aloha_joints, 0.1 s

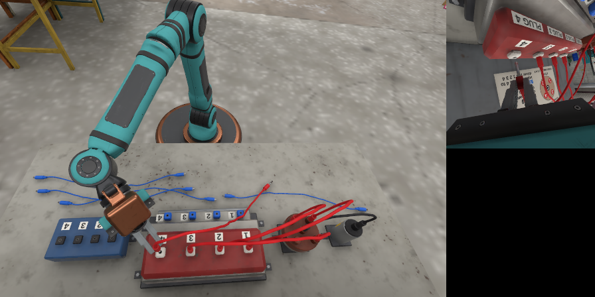R joints 45 10 97 72 59 -97, 744 -415 182, 86 30 -41, -33 94 0, 13. Base. Camera 892 -355 720, -50 32 -81, 44 89 8
[0.777, 0.175, 1.699, 1.258, 1.038, -1.688, 0.12, 0.000, 0.000, 0.000]

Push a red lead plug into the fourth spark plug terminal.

[0.777, 0.176, 1.708, 1.273, 1.037, -1.703, 0.00, 0.000, 0.000, 0.000]
